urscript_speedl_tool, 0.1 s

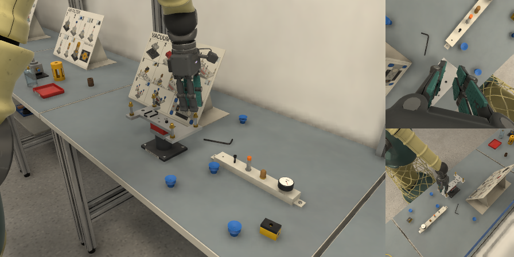R -7 386 848, 10 99 -4, -36 0 -93, 26. Camera 576, 0 48 87, 100 1 0

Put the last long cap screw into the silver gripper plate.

speedl(in_tool([0.145, 0.025, 0.032, 0.28, 0.09, -1.93]), a=5)
rq_move(195)
